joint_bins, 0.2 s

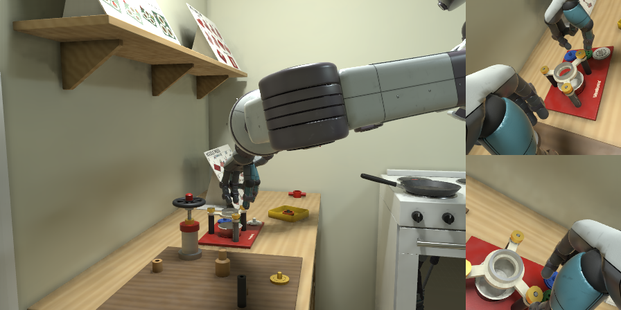R joints 88 50 -86 105 41 -65 68, 753 -196 140, 1 0 -100, 100 -4 1, 24, tips 22 27 153, 22 89 155, 9 54 92. L joints 95 45 -91 112 57 -54 38, 677 48 189, 0 0 -100, -80 60 0, 49, tips 21 -23 153, 30 -93 155, 6 -93 154. Torso joints 520. Base. Camera 282 1089 457, 37 -92 -12, -93 -37 -1

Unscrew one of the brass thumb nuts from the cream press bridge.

128 128 128 127 128 129 128 54 128 129 128 128 127 128 128 128 128 128 128 128 128 128 128 128 106 128 128 128 128 128 128 128 128 128 128 128 128 128
